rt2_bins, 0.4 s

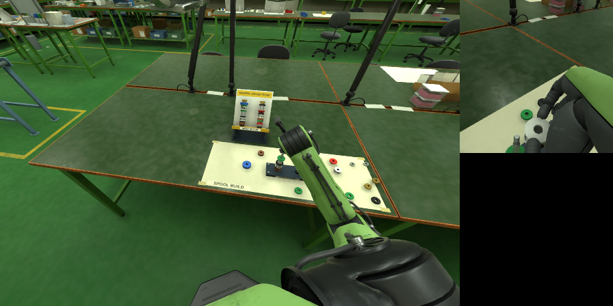R 485 -392 180, 44 3 -90, 5 -100 0, 16, tips 18 25 107, 18 67 108, 7 45 63, -10 43 56. Base. Head -18 48. Camera 125 -25 663, 64 -21 -74, -31 -95 0

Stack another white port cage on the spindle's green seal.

0 145 130 121 129 128 142 254 128 128 128 128 128 128 128 128 128 128 128 128 128 128 128 128 128
